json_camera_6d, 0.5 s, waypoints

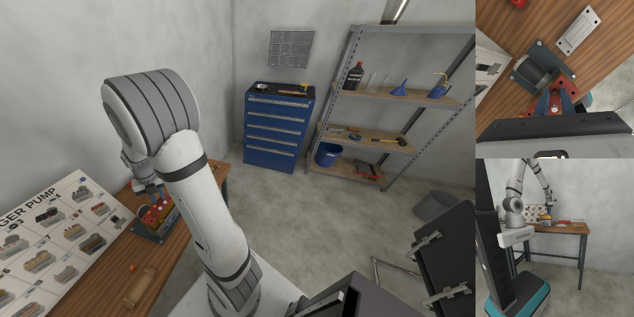R -329 165 659, 0 77 64, 88 -31 36, 21. Base. Head -51 40. Camera 1496, 0 -76 -64
{"arm": {"position": [-0.329, 0.165, 0.659], "rotation": [-0.474, -0.564, 0.676, 0.880, -0.307, 0.362], "gripper": 0.021}, "base": [0.000, 0.000, 0.000], "head": [-0.886, 0.701]}

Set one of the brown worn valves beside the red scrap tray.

{"arm": {"position": [-0.329, 0.168, 0.662], "rotation": [-0.474, -0.565, 0.675, 0.880, -0.307, 0.362], "gripper": 0.000}, "base": [-0.001, 0.000, 0.000], "head": [-0.886, 0.701]}
